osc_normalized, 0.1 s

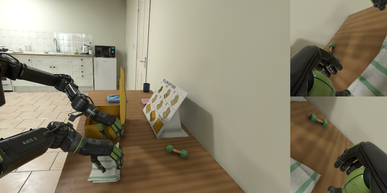R 548 -159 82, 35 -2 -94, 93 13 35, 39, tips 15 19 124, 21 72 126, 4 73 126, -13 71 122, -28 74 110. L 561 42 76, 35 -6 -93, -82 46 -34, 41, tips 15 -19 124, 21 -75 126, 4 -74 125, -13 -74 122, -28 -76 110. Base. Camera 545 -701 511, 20 93 -29, 98 -19 5

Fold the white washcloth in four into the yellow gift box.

[-0.021, -0.057, 0.033, 0.001, 0.045, -0.001, 0.15, 0.000, 0.000, 0.000, 0.000, 0.000, 0.000, 0.000, 0.000, 0.000, 0.000, 0.000, 0.000, 0.000, 0.000, 0.000, -0.016, -0.035, 0.007, 0.033, 0.044, -0.152, 0.13, 0.000, 0.000, 0.000, 0.000, 0.000, 0.000, 0.000, 0.000, 0.000, 0.000, 0.000, 0.000, 0.000, 0.000, 0.000, 0.000, 0.000, 0.000]
